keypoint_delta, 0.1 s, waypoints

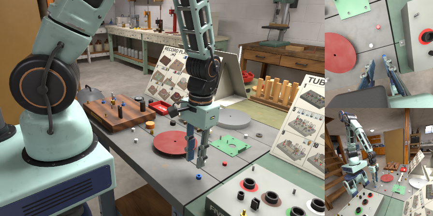R 100 424 597, -1 100 1, 61 1 -79, 32. Base. Camera 487, 0 40 92, 100 0 0

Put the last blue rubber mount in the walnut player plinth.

R509506485503500497503498497 B500499500
